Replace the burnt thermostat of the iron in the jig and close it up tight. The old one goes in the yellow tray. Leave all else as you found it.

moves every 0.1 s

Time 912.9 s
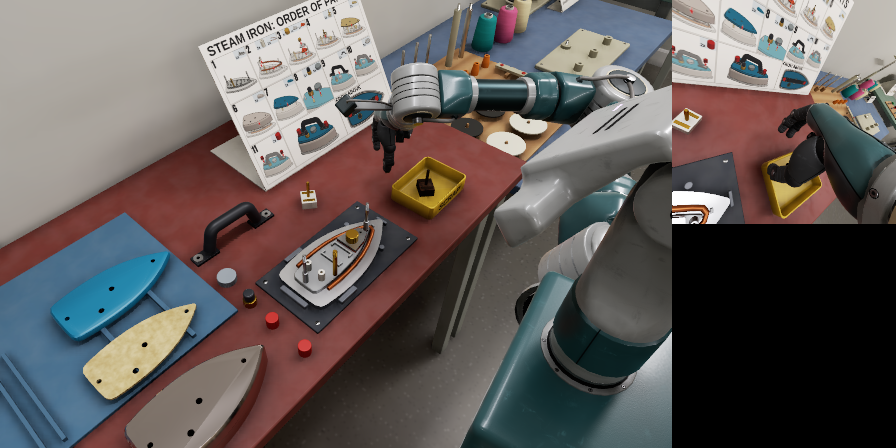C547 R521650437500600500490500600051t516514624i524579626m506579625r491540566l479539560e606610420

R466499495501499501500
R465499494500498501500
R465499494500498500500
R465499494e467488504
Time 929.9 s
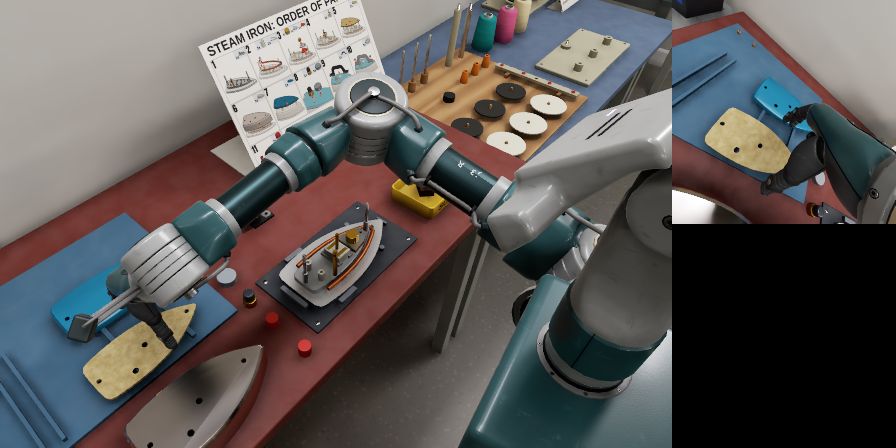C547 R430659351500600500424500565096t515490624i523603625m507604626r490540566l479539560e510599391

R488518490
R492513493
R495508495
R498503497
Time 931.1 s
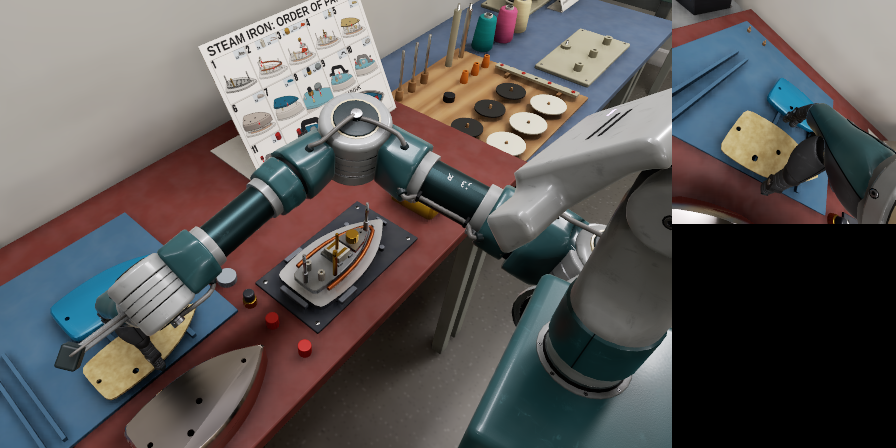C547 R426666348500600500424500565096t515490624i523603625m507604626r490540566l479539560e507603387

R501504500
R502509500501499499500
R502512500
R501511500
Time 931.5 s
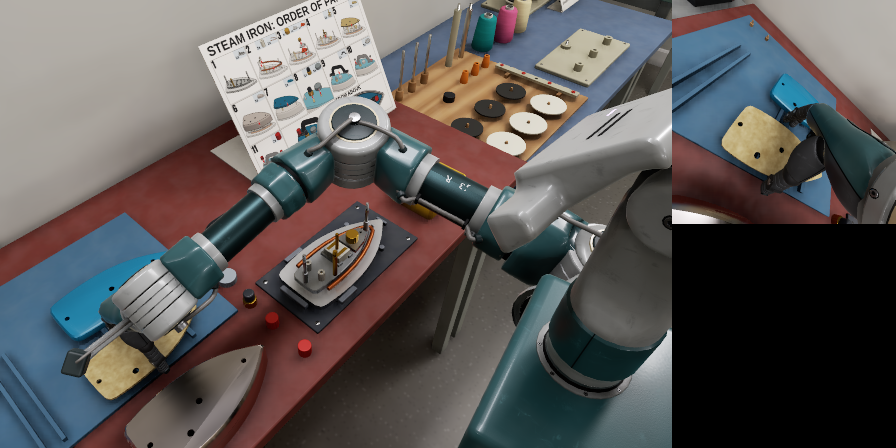C547 R426670348501600500423500564096t515490624i523603625m507604626r490540566l479539560e506605387

hold
R501501499
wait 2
R500500499
hold
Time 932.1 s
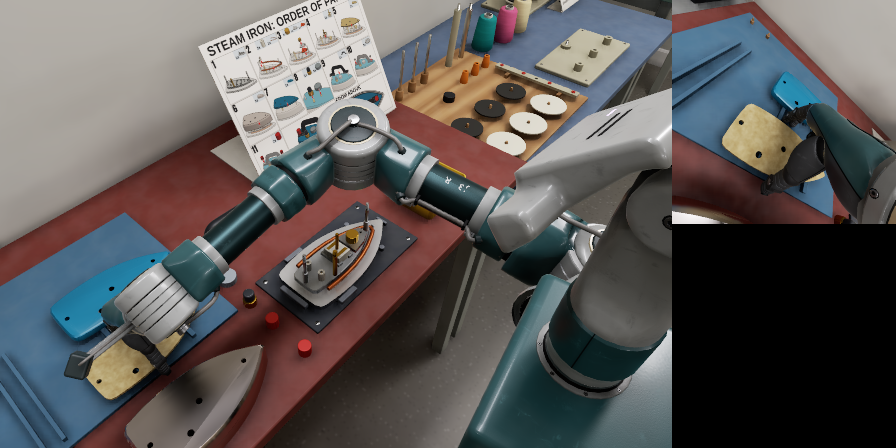C547 R426671348501600500423500564096t515490624i523603625m507604626r490540566l479539560e506606387

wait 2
Rt500507501i500493501m500496500
hold
Rt499506500i500494500m500496499
Rt499504500i500496500m500496500
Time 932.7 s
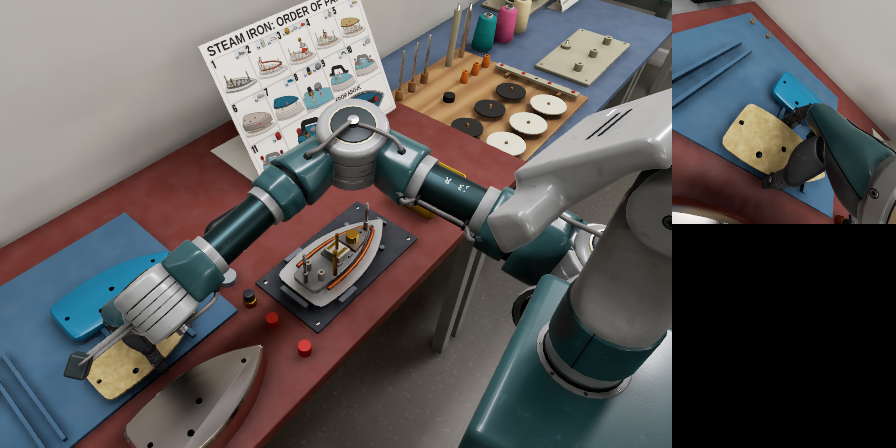C547 R426671348501600500423500564086t515497625i523596626m506599625r490540566l479539560e506606387

Rt500499500i500501500m500495500
Rt500499500m500495500
Rm500495500
Rm500495500
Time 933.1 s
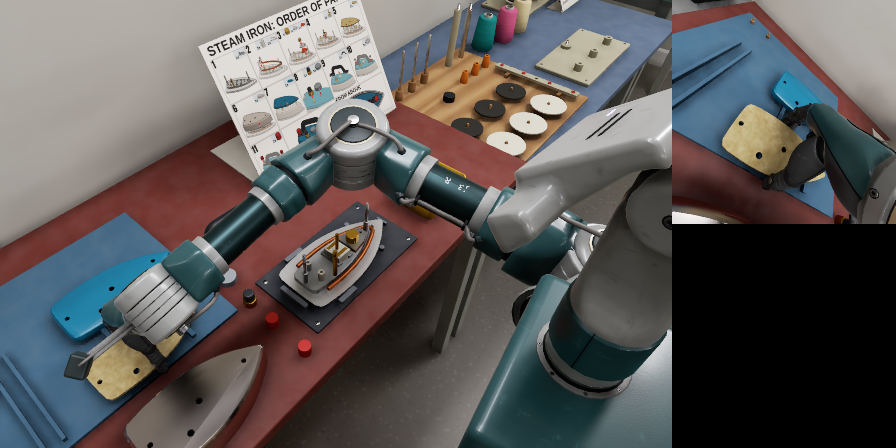C547 R426671348501600500423500564085t515496624i523598626m506594625r490540566l479539560e506606387

Rt500503500i500499500m500499500
Rt500509501i500497500m500498500r500500499l500500499
Rt500513502i500495501m500496500r500500497l501500497
Ri500495501m500494500
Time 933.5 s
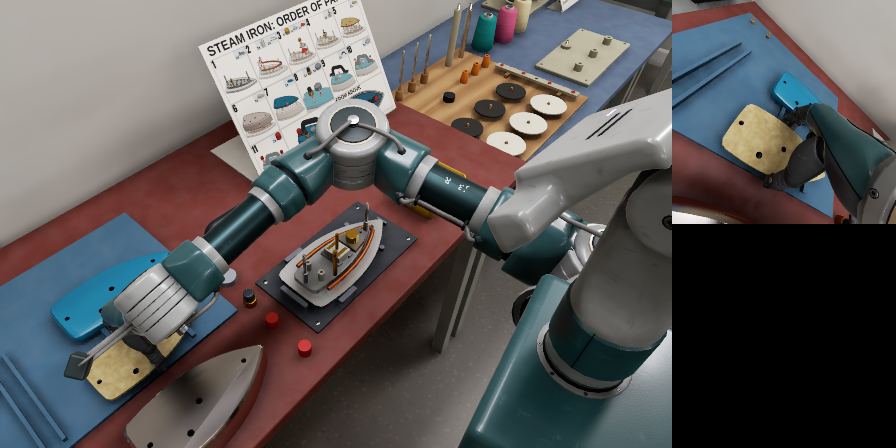C547 R426671348501600500423500564081t515499625i523596626m506594625r490540565l479539558e506606387

Rt500512501i500494501m500492500r500500497l501501497
Rr500500497l501500497
Rl500500498
Rr500500497l500500498
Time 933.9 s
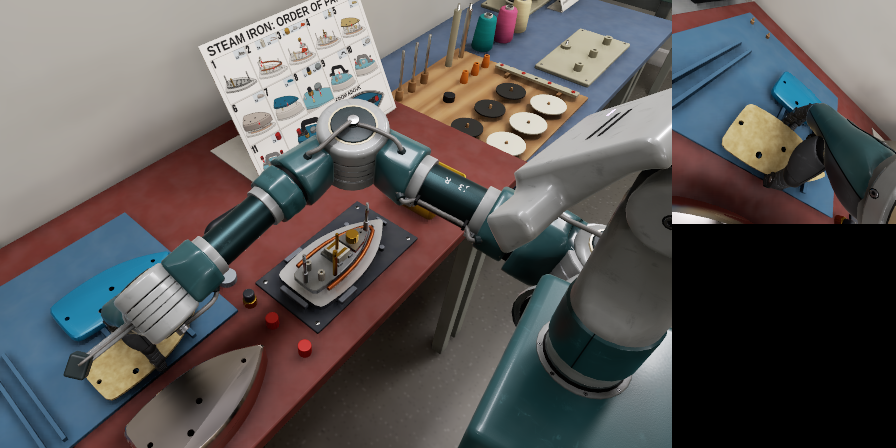C547 R426671348501600500423500564080t515499625i524595626m506594625r490540561l479539555e506606387

hold
R501497499r500501497l500501498
R501494499
R501489500
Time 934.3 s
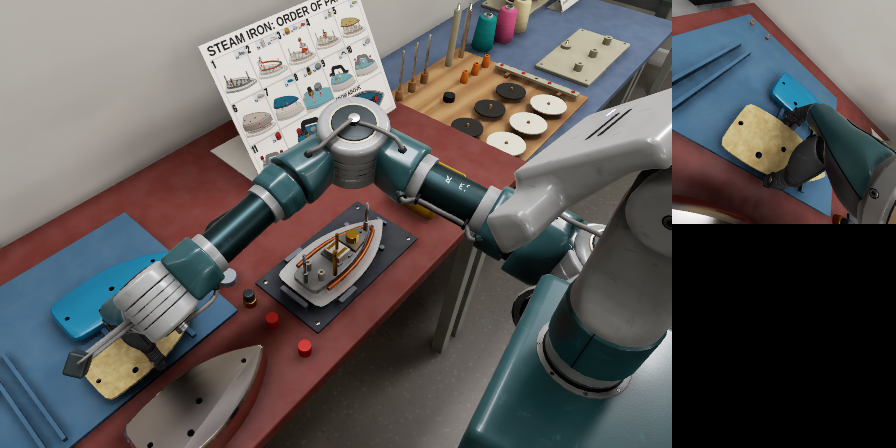C547 R426669348501600500423500564080t515499625i524595626m506594625r490541558l479540552e506605387

R501483500r500501498l500501499
R505479502
R510478505
R515479509r500502499l500501499
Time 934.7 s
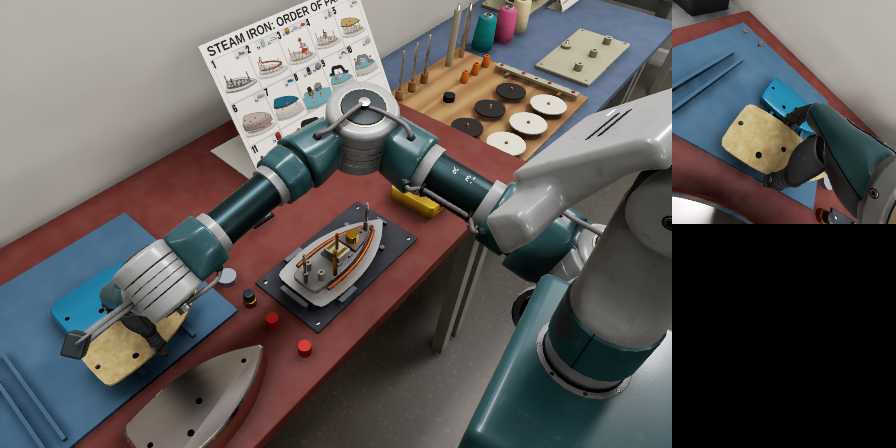C547 R429660350500600500423500564080t515499625i524595626m506594625r490542556l478541551e509601389

R519482511500501500500
R521484511
R521485512
R521485512
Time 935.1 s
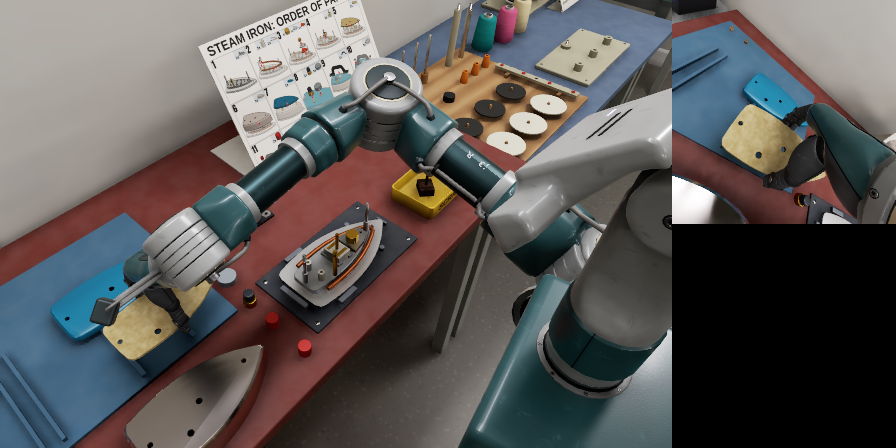C547 R438654356500600500424500565080t515499625i524595626m506594625r490543556l478542551e516596396

R521486512
R521487512
R521487512
R521487513
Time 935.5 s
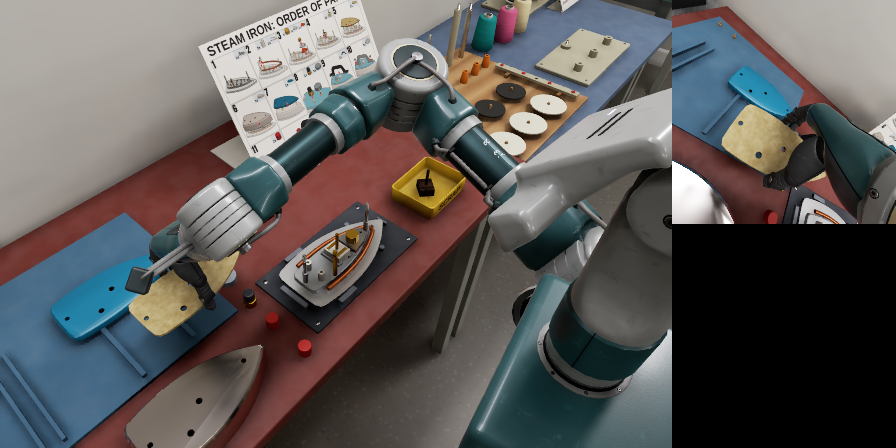C547 R447648362500600500424500565080t515499625i524595626m506594625r490543556l478542551e525593403

R522487513500501500500
R524490513
R525494512
R525497512
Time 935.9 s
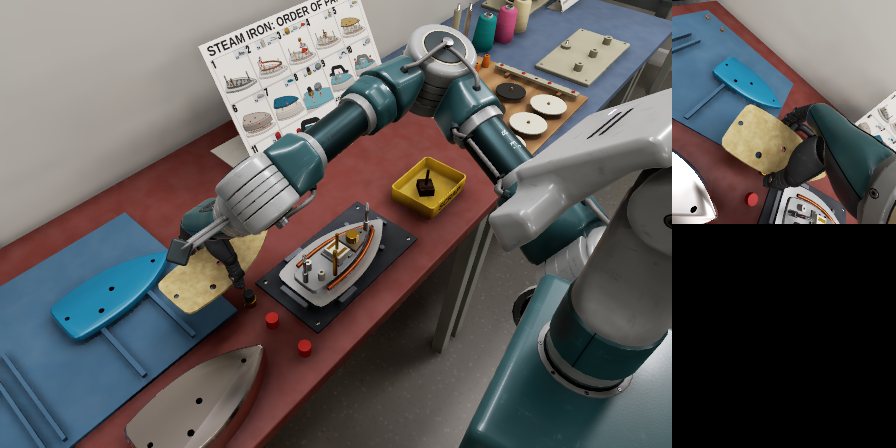C547 R457644368500600500424500566080t515499625i524595626m506594625r490543556l478542551e534591409

R524499513
R524500513
R524500513
R525500513
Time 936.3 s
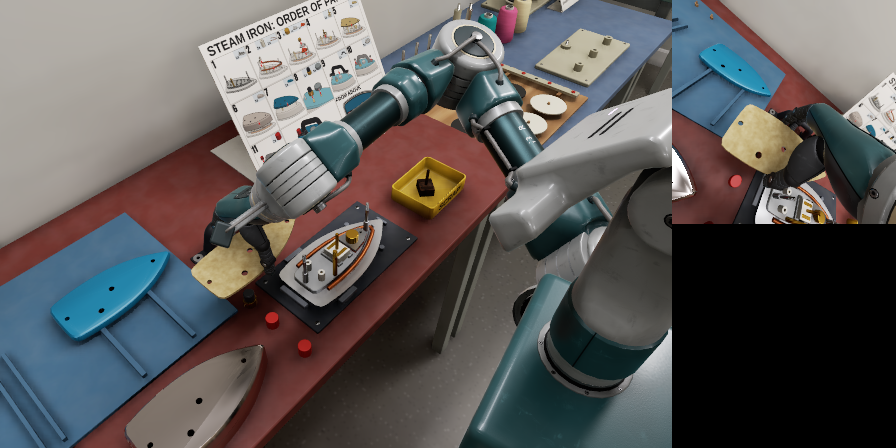C547 R468644374500600500424500566080t515499625i524595626m506594625r490543556l478542551e545592415

R525500513
R526500512e529501509
R526500512500501499500
R526500513
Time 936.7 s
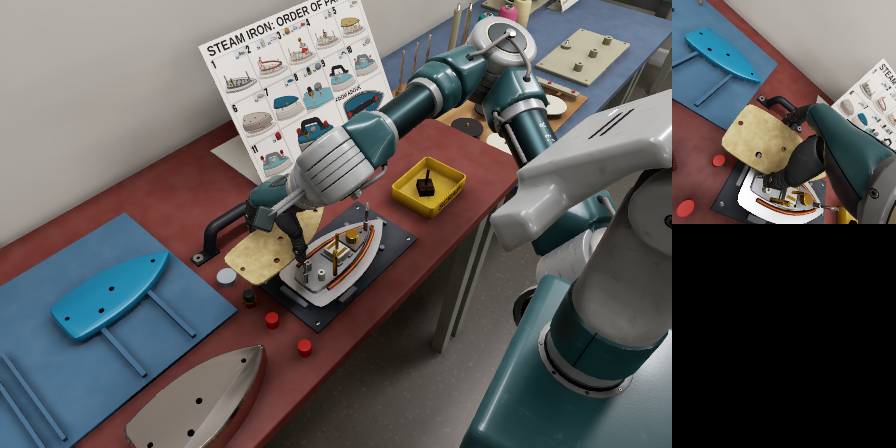C547 R479645380500600500425500566080t515499625i524595626m506594625r490543556l478542551e558593420

R525499513
R524499513
R524498513
R524498513
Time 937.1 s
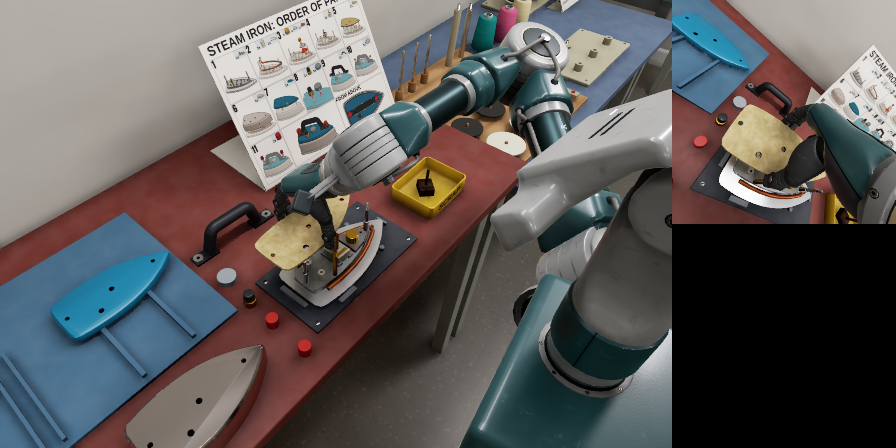C547 R490644387500600500425500566080t515499625i524595626m506593625r490543556l478542551e571596423

R524499513
R522502512
R519505509
R513507505
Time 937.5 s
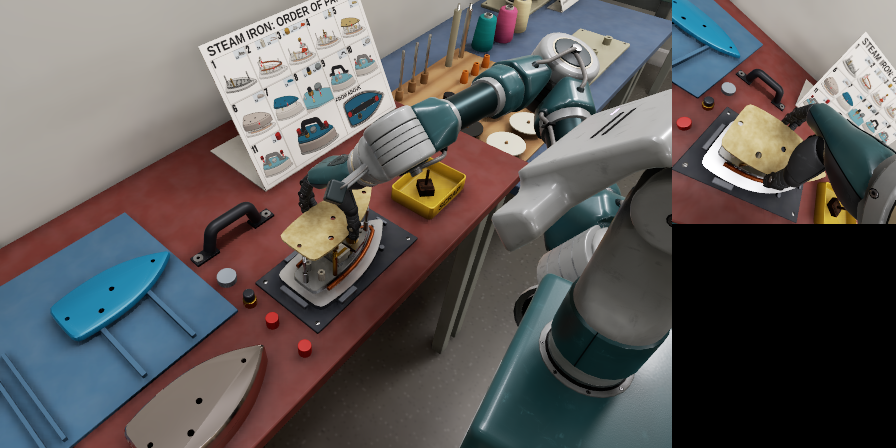C547 R499646392500600500425500566080t515499625i524595626m506593625r490543556l478542551e584601424

R506508502
R501507499
hold
hold
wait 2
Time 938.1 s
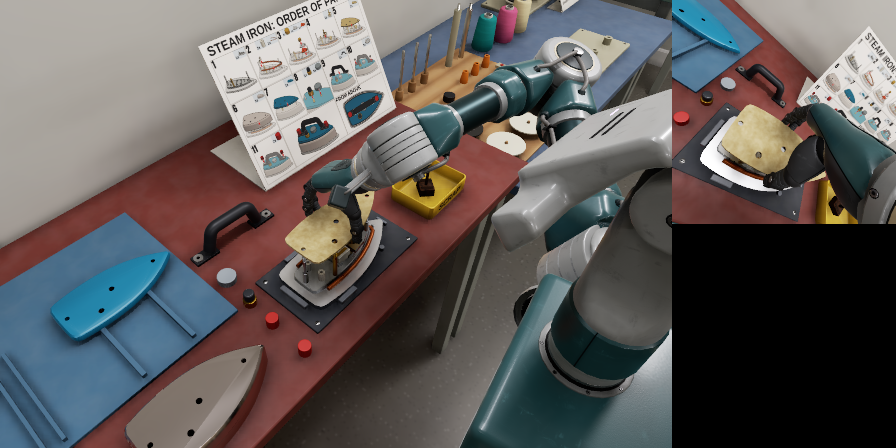C547 R499648392501600500425501566080t515499625i524595626m506593625r490543556l478542551e586602424

R501501499
R501502498500501501500
R501503497
R501503497
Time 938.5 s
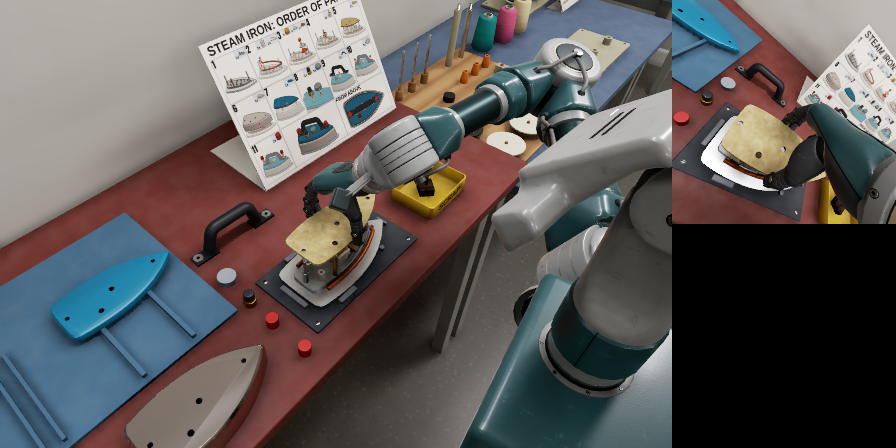C547 R500649392500600500426500567080t515499625i524595626m506593625r490543556l478542551e586603424

R501504498499500501500
R501504498
hold
hold
hold
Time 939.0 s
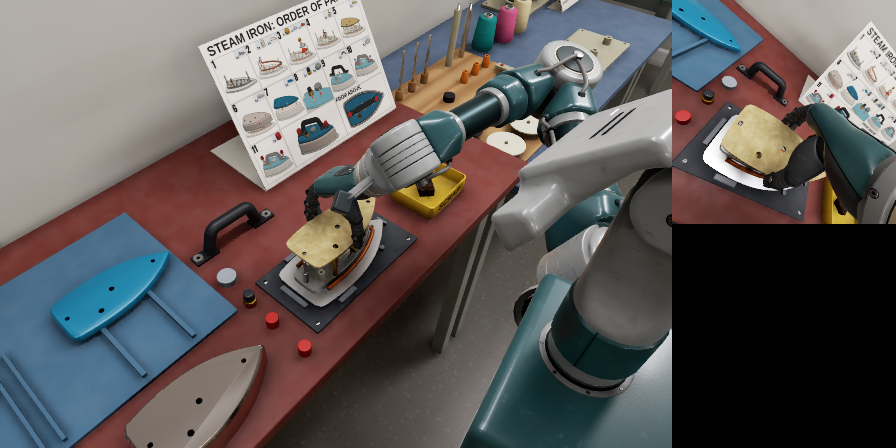C547 R500651392499600499426500567080t515499625i524595626m506593625r490543556l478542551e587604424

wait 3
R499500499
R499501499
R500502499
R501502499
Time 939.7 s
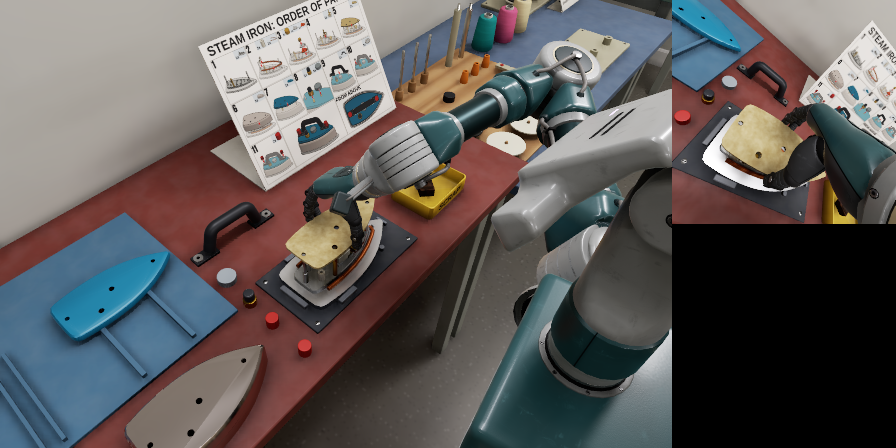C547 R500651392499600499426500567080t515499625i524595626m506593625r490543556l478542551e587604424

R501502499
R501502498
R501502498
R500502499
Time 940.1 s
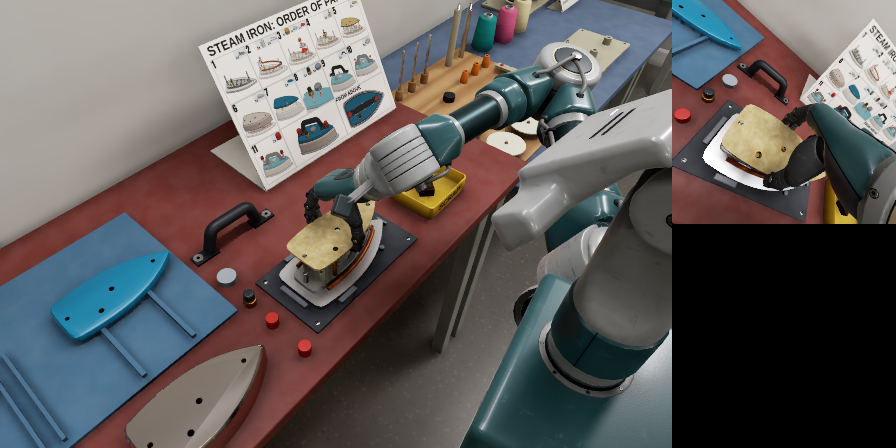C547 R500653392499600499426500567080t515499625i524595626m506594625r490543556l478542551e587605424

R500503499
R500503498e502498499
R501502498
R500501498
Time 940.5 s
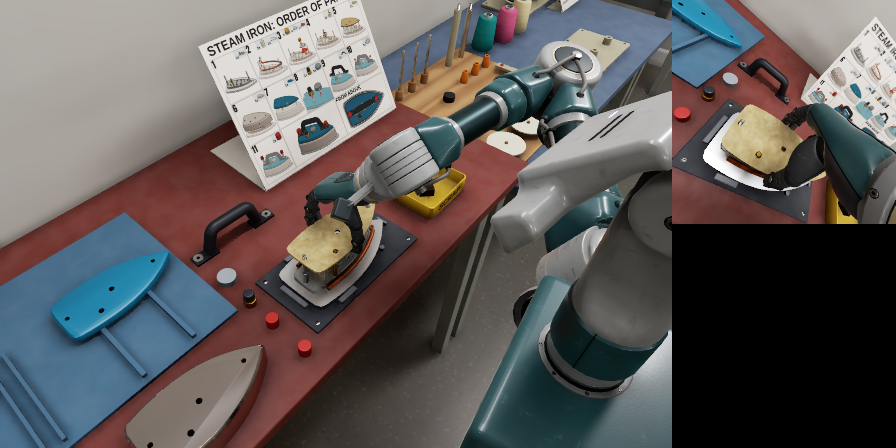C547 R500654392499600499426500567080t515499625i524595626m506594625r490543556l478542551e587604424

R500502499
R500503499
R500502499
R500501499
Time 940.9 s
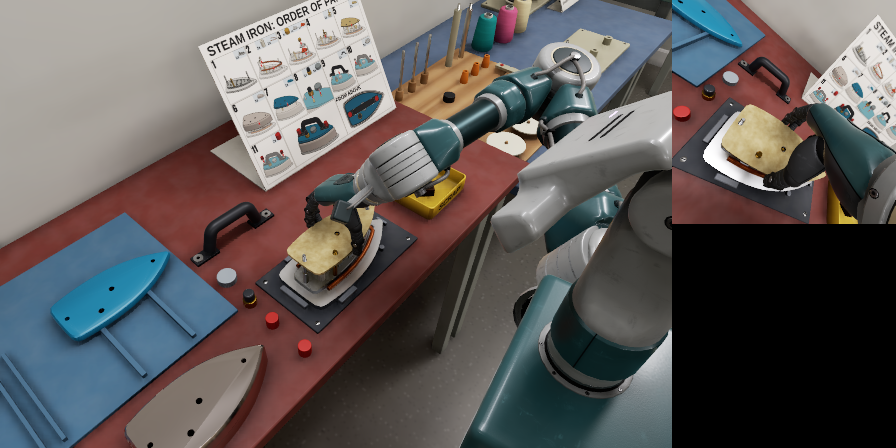C547 R500655392499600499426500567080t515499625i524595626m506594625r490543556l478542551e587604424

hold
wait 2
R500500498
R500503498
R501505499
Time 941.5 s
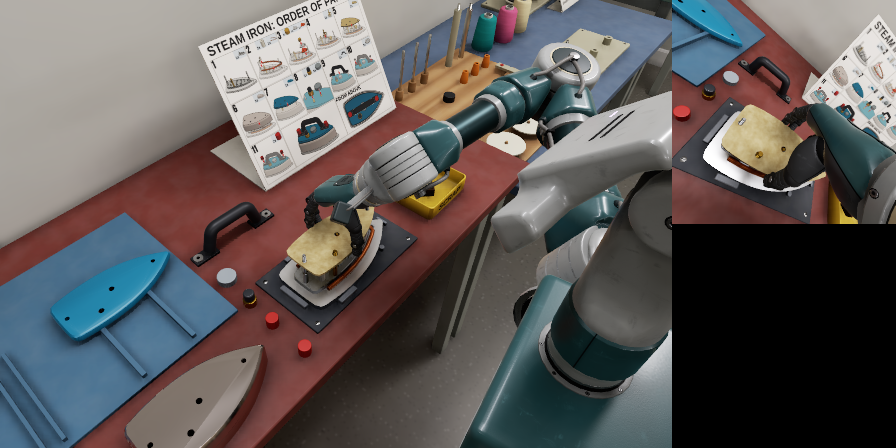C547 R500656392499600499426500567080t515499625i524595626m506594625r490543556l478542551e587605424

R501505499
R501505498
R500506498
R500506498
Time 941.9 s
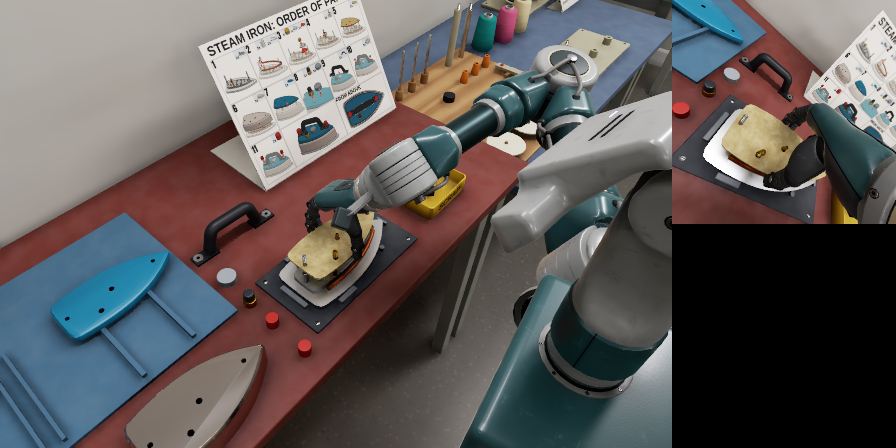C547 R500659392499600499426500567080t515499625i524595626m506594625r490543556l478542551e587606424

R500505498
R500504498
R500503498
R500503499
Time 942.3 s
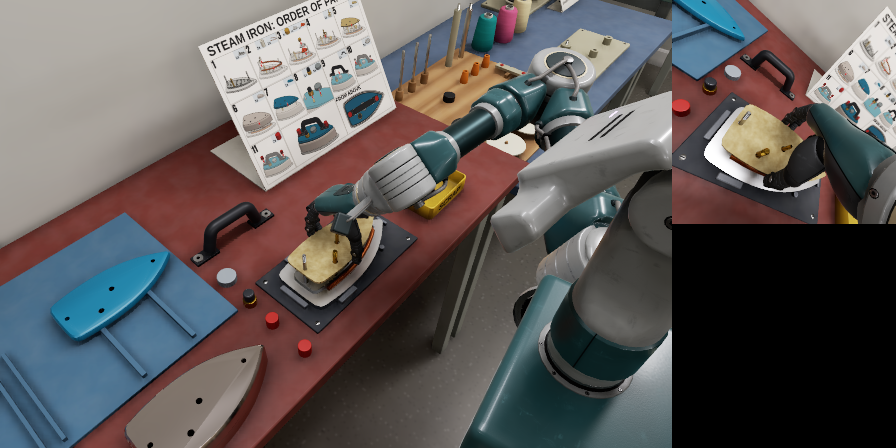C547 R500661392499600499426500567080t515499625i524595626m506594625r490543556l478542551e586607425

R500502499
R500502499
R500502499
hold
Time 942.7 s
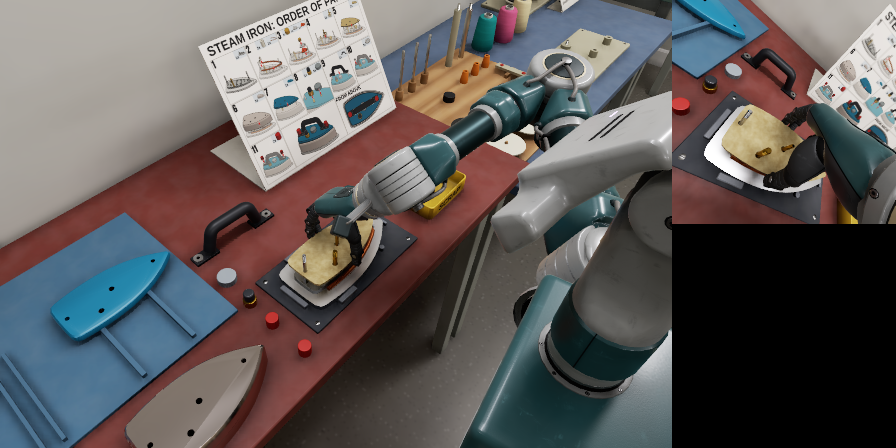C547 R500662392499600499426500567080t515499625i524595626m506594625r490543556l478542551e586607425

hold
Rt500508501i499496500m500494500
Rt500503500i500499500m500498500
Rt500499500i500501500m500501500
Rt500499500i500502500m500502500
Rt500499500i500502500m500502500
Rt500498500i500502500m500502500
Rt500495500i500504500m500507500r500499501l500499501
Rt500493499i500507499m500509500r500499502
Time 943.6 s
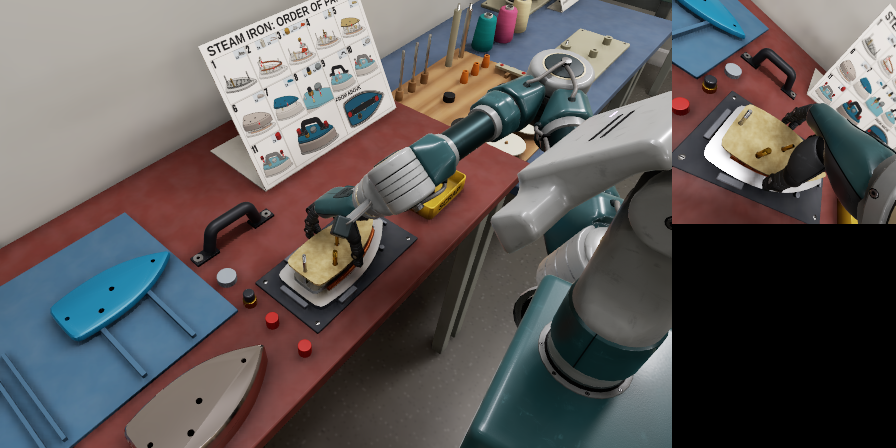C547 R500662392499600499426500567090t515494624i524599626m506598626r490543556l478542551e586607425

Ri500505499r500498506l501498505
Rr500499504l501499504
Ri500501500r500497504l501499506
Rt500499500r500498503
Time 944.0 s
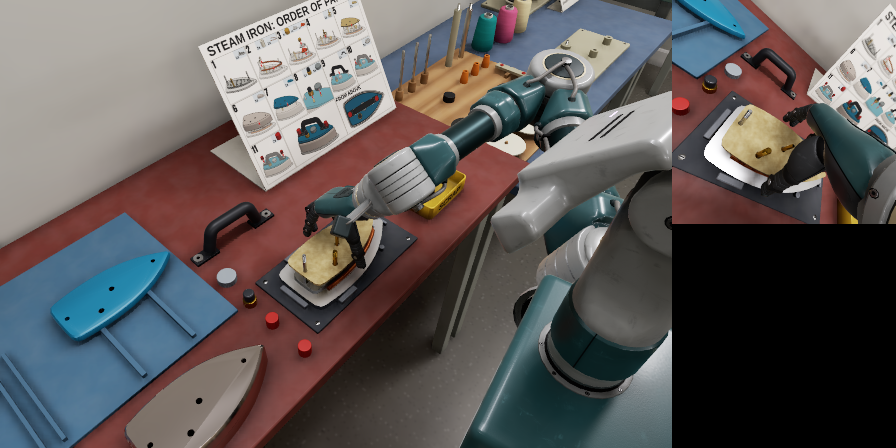C547 R500662392499600499426500567096t515489623i524605625m507605625r490540561l479540556e586607425

Rr500499503l500499503
hold
Rr500500502l500500501
Rr500501502
hold
R500495499
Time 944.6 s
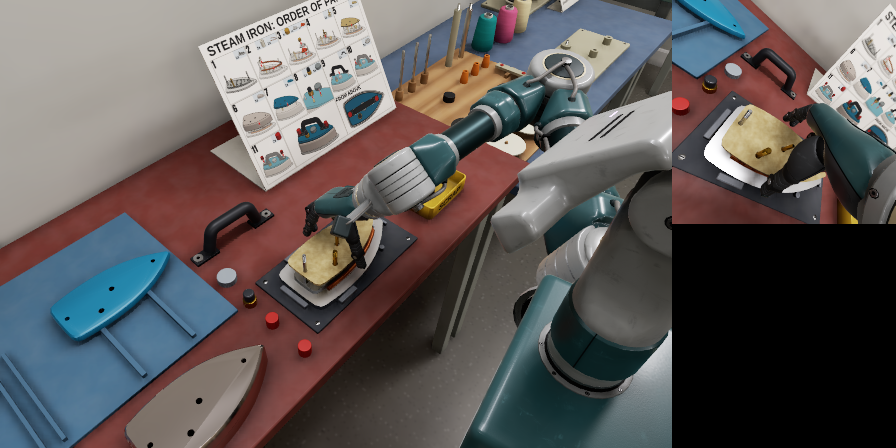C547 R500662392499600499426500567096t515489623i524605625m507605625r490540566l479539560e586607425

R500488499
R500480499
R500474498501500499500
R498468497
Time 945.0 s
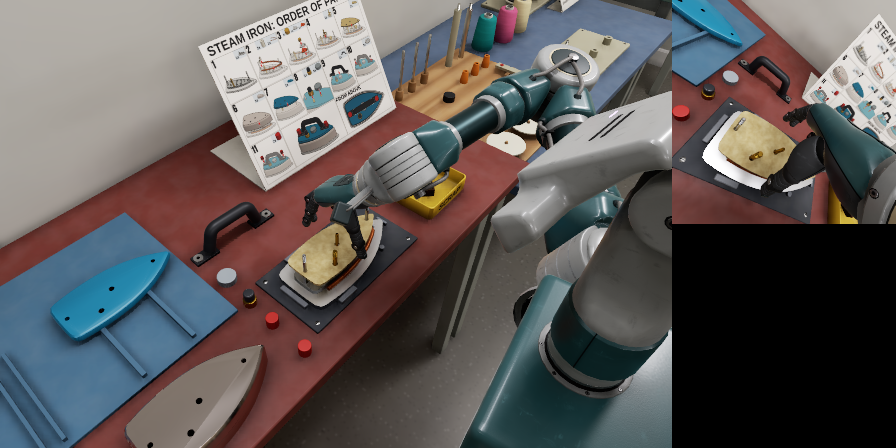C547 R500654392499600499426500567096t515489623i524605625m507605625r490540566l479539560e586605424

R495466493
R489474482e479479497
R482485472
R478495467
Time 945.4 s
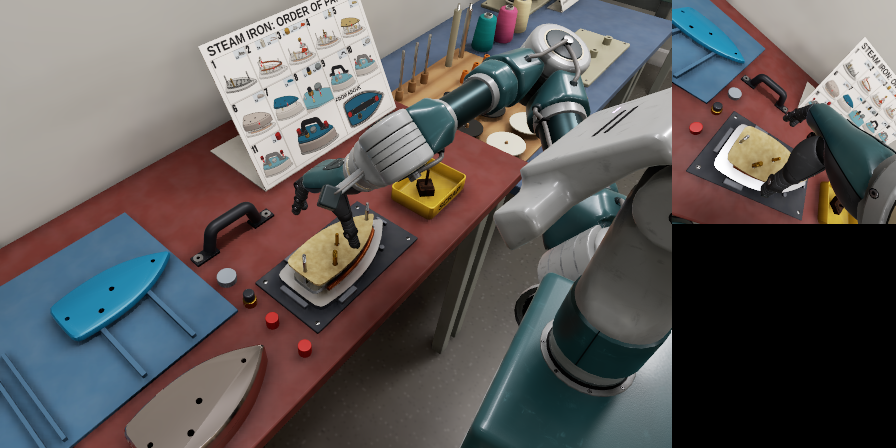C547 R495643385500600500426500567096t515489623i524605625m507605625r490540566l479539560e577596423

R477501466
R478502466
R479502466
R480503467e459488484
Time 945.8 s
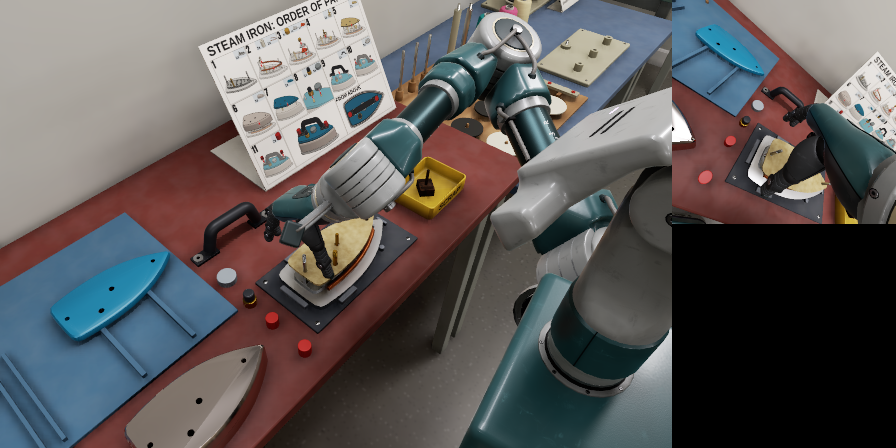C547 R485644371500600500426500567096t515489623i524605625m507605625r490540566l479539560e556591419

R480503467
R479503467
R479503467
R479503467
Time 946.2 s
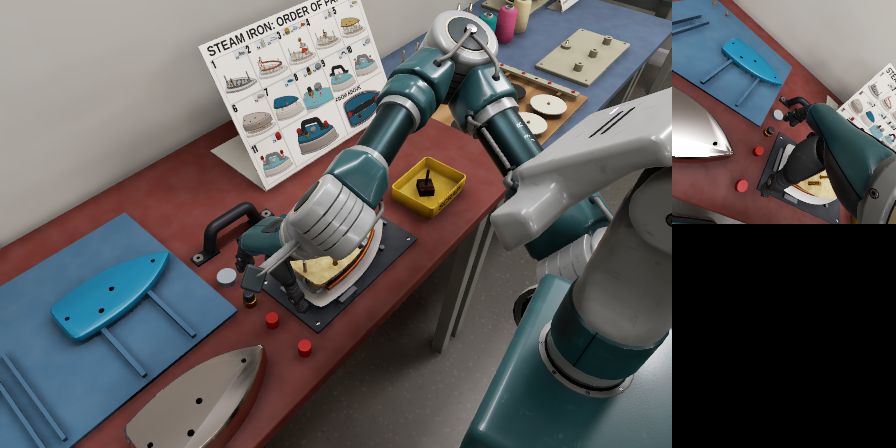C547 R476645357500600500426500567096t515489623i524605625m507605625r490540566l479539560e539587410

R480502467
R479502467
R479502467
R479503468
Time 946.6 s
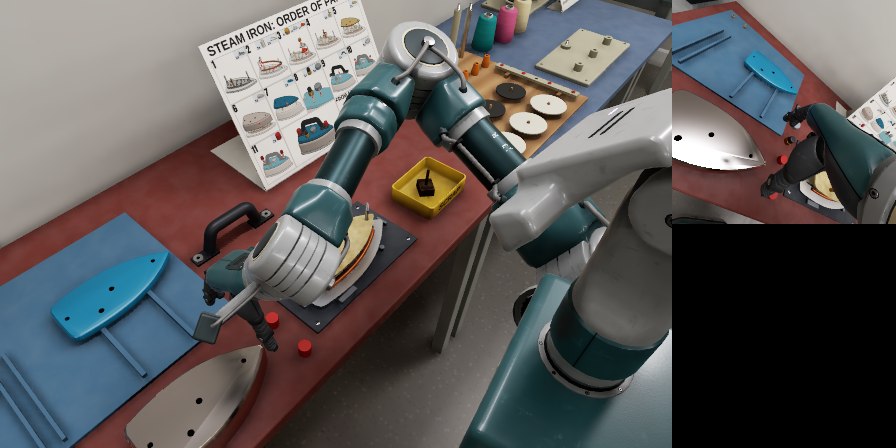C547 R467646343500600500426500567096t515489623i524605625m507605625r490540566l479539560e524586399

R480506468
R480512470
R481517472
R485518476
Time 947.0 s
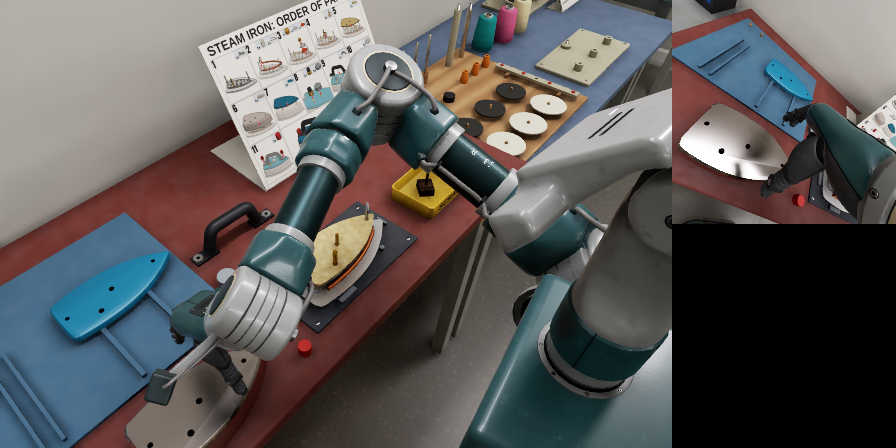C547 R458651331500600500426500567096t515489623i524605625m507605625r490540566l479539560e512588387

R489517480
R492514485
R495510490
R498505495500499500500
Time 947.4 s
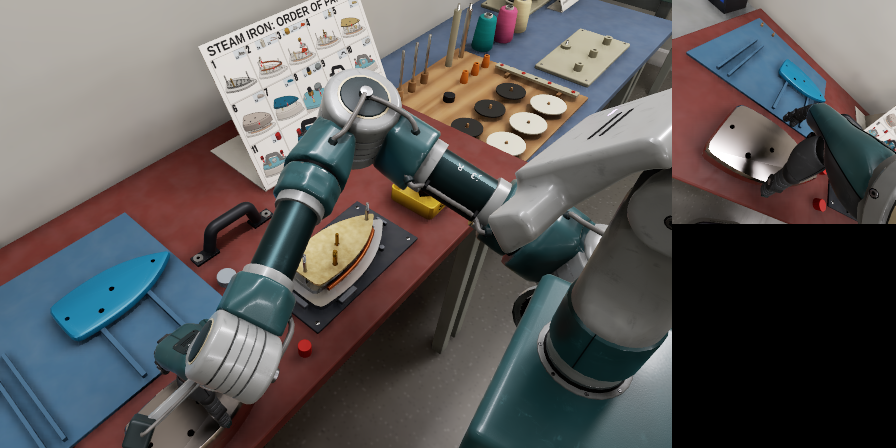C547 R454658324500600500426500567096t515489623i524605625m507605625r490540566l479539560e507592381

hold
hold
hold
Rt500499500i500502500m500501500
Rt500493497i499508496m499505497r499499505l500500501
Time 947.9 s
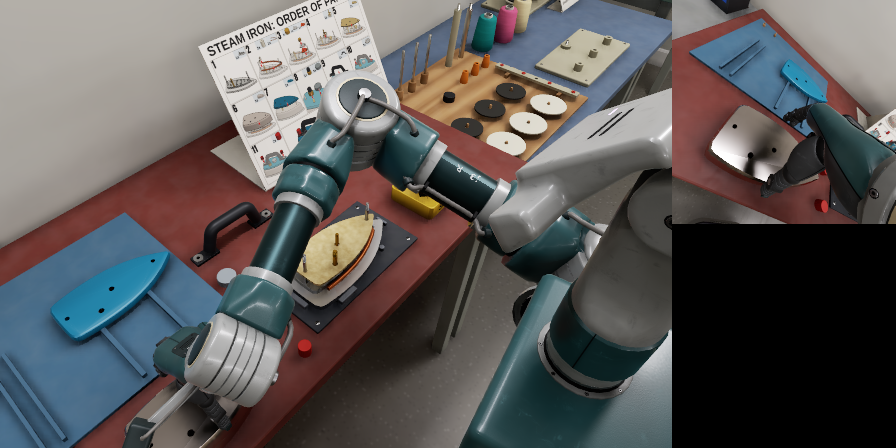C547 R454658324500600500425500566096t515488623i524606624m506606625r490540566l479539560e506592381

Rt499485492i498517490m499514492r498509529l501500515
Rt500480487i498521485m498520487r495544547l497520540
Rt502483487i499518487m498519487r497580534l492562538
Rt502490491i499512489m499512491r499578507l489582506
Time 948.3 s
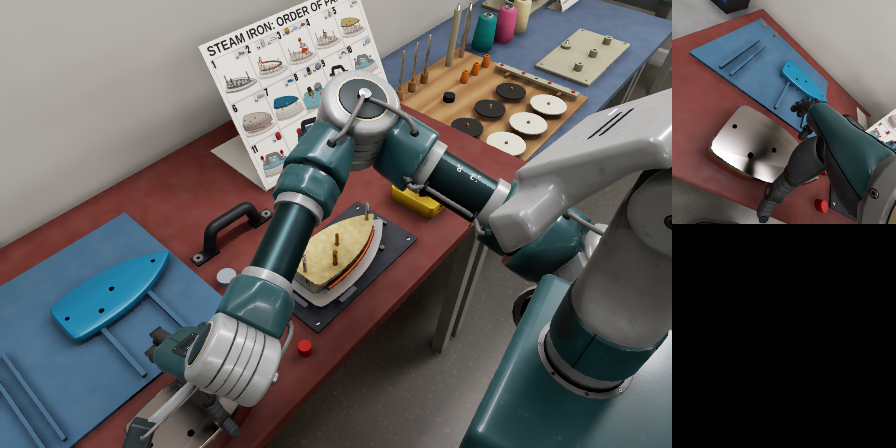C547 R454658324500600500425500566096t516466609i521627611m504627611r486601616l473581606e506592381

Rt500496495i500504495l495559486
Rt498498498i500501498r501517492l499526481
Rt499499499m500500499r501505496l500508491
R500502499t500505505i500492506m500493505r500493505l502495505
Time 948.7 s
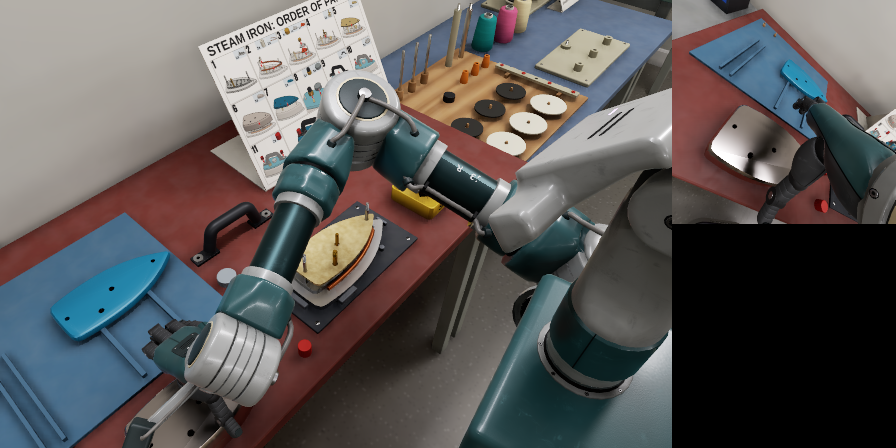C547 R454658324500600500425500566096t515464607i521629608m504630609r488630605l470622587e506592381

R500506500t500511509i500487510m500488510r500488510
R500511500t500511509m500489509l501495505
R499517499t500504504i500500499m500500499r500496503
R499518499t500502501i500499500m500501498r500498501l500499501
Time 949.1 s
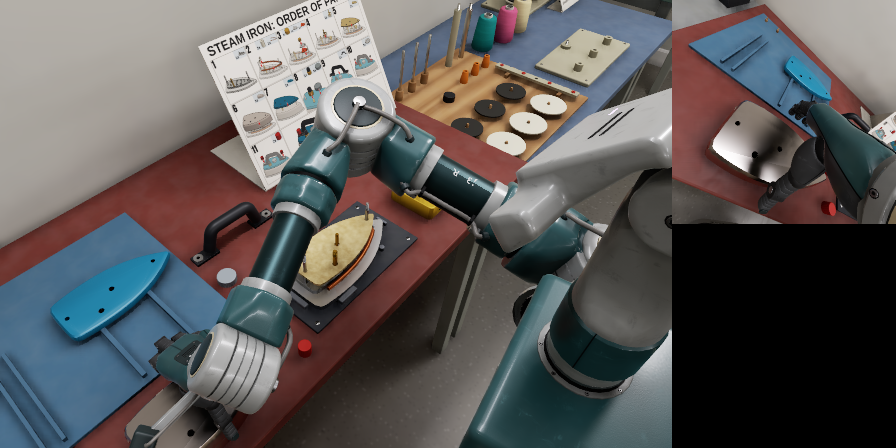C547 R453664324500600500425500566096t515474616i521620615m504621615r487619615l472614595e505594381

R500514499t500498498i500498502m500498502
R501509500t500500499i500498502m500496503e498510501
Rt500502502i500498502m500497503
Rt500503502m500499500
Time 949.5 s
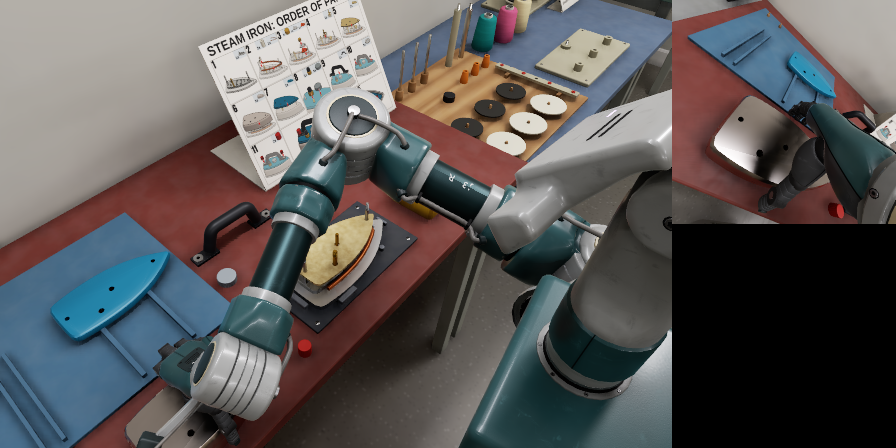C547 R453667324500600500425500566096t515475616i521617617m504618618r487618615l472614595e505598381

Rt500501501m500499501
Rt500501500i500499500
Rt500504502i500495503m500496503r500495503l500495504
Rt500505503m500495503
Rm500495503r500495503l500495504
